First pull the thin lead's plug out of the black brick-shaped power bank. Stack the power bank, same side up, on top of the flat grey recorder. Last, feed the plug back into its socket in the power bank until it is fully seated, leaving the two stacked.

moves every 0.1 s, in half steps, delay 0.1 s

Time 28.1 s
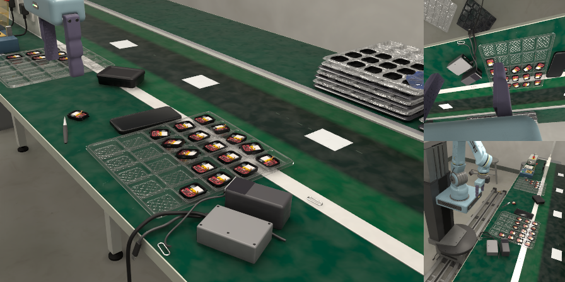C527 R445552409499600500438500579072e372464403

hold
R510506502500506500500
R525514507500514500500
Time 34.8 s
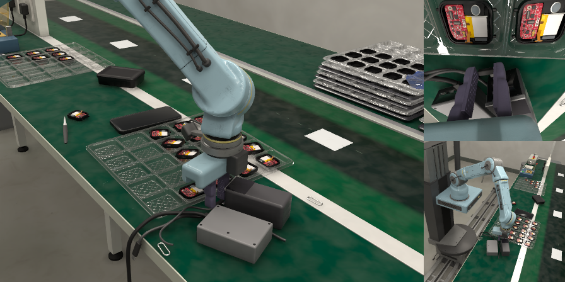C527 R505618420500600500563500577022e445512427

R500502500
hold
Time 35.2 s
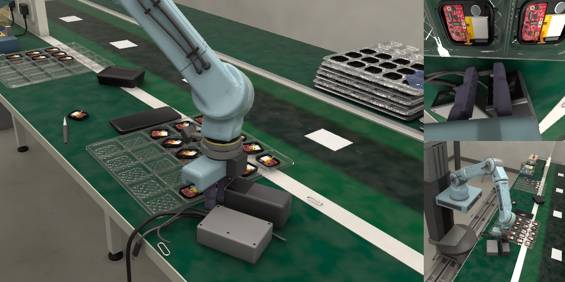C527 R505619420500600500563500577022e445512427

R500498500500500500505
R502498501
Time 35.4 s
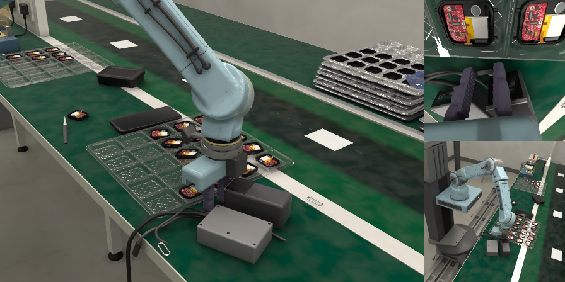C527 R505619420500600500563500577035e445512427

R501496503
R501480503500496500500
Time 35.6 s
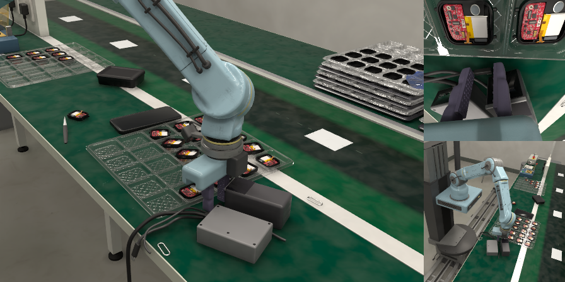C527 R505618420500600500563500577027e445512427

R500462500500490500529
R503444499500478500500
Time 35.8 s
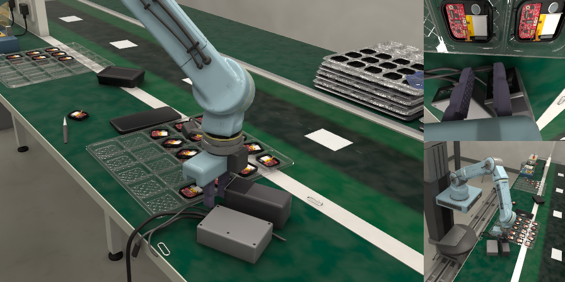C527 R505614420500600500561500580028e444510426

R510440498500470500500
R532454496500476500500
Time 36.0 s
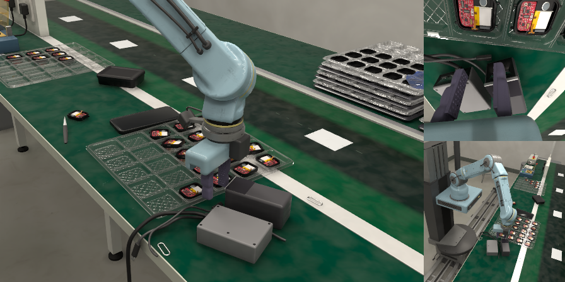C527 R506608420500600500551500586050e442506425

R556476496500486500500
R567498496
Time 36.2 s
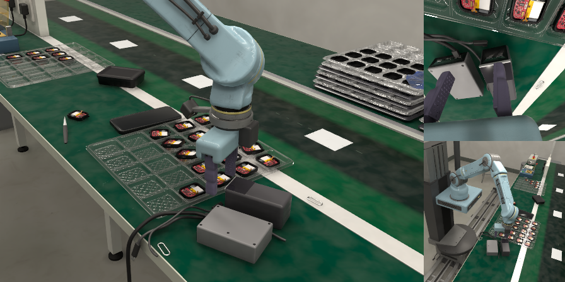C527 R512605420500600500546500589056e444509423

R566504494
R550508496
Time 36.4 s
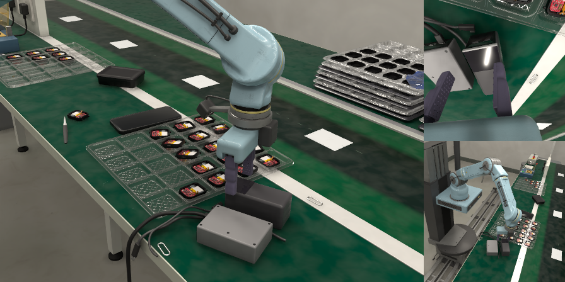C527 R519605419499600500546500589056e448514422

R534506497
R516502498
